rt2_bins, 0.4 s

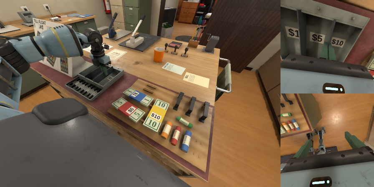R 322 -288 257, 0 0 -100, 0 -100 0, 110. L 495 496 37, 0 0 -100, 1 -100 0, 2. Base. Head 32 49. Camera 188 41 407, 56 35 -75, 52 -85 0

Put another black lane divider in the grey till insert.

0 128 128 128 128 128 128 0 128 128 125 128 128 128 255 128 128 128 128 128
